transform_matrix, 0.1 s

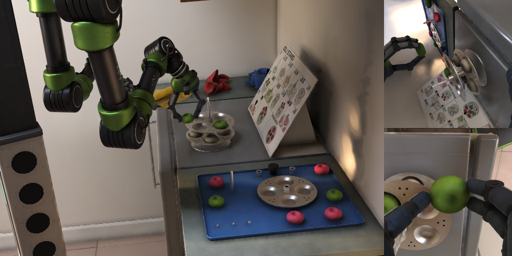R 427 62 1009, 0 0 -100, -96 29 0, 38, tips 0 -28 146, 12 27 146, -12 27 147. L 345 299 985, 18 -92 -35, 30 39 -87, 126, tips 0 75 145, 12 -74 147, -12 -74 147. Base. Camera -230 -1378 1704, 38 82 -42, 89 -45 -7
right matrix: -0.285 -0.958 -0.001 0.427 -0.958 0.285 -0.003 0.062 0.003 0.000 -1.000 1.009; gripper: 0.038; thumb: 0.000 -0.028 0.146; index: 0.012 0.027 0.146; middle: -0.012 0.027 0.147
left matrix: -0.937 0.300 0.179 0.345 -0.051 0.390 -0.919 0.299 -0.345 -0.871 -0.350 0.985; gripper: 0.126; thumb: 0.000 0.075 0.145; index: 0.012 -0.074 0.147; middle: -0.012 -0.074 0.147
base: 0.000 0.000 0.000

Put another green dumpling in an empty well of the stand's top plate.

right matrix: -0.192 -0.981 -0.002 0.429 -0.981 0.192 0.005 0.125 -0.004 0.003 -1.000 1.011; gripper: 0.023; thumb: 0.000 -0.024 0.145; index: 0.012 0.024 0.146; middle: -0.012 0.023 0.146
left matrix: -0.937 0.301 0.180 0.345 -0.051 0.390 -0.920 0.299 -0.347 -0.870 -0.350 0.985
